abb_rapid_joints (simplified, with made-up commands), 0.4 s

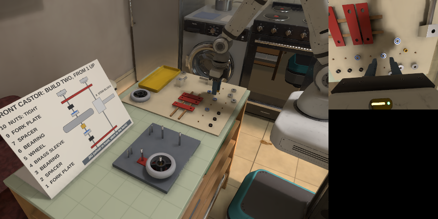R joints -9 25 128 0 28 3, 463 62 865, 0 0 -100, 10 -99 0, 36. Torso joints 480. Camera 87 975 1453, 48 -65 -59, -81 -59 -1
MoveAbsJ [-8.8,24.6,127.5,-0.2,27.8,3.2], v10, fine, tool0;
g_MoveTo 36.4;
Set_torso [480.0];

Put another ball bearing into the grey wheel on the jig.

MoveAbsJ [-8.8,28.9,127.8,-0.2,23.2,3.3], v80, fine, tool0;
